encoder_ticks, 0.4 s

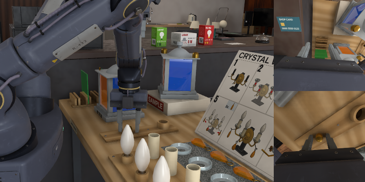R joints -12 58 35 103 -58 57 4, 382 51 24, 0 0 -100, 98 -21 0, 42. L joints 50 30 48 55 -42 98 1, 470 507 282, 0 0 -100, 28 -96 0, 60. Torso joints 479. Base. Camera 289 -838 382, 13 96 -26, 99 -12 2
1916,2706,2441,3218,1388,2692,2094,42,2616,2391,2595,2669,1565,3167,2063,60,479,0,0,2048

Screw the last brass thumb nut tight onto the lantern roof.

1916,2708,2439,3218,1387,2691,2094,18,2616,2391,2595,2669,1565,3167,2063,60,479,0,0,2048
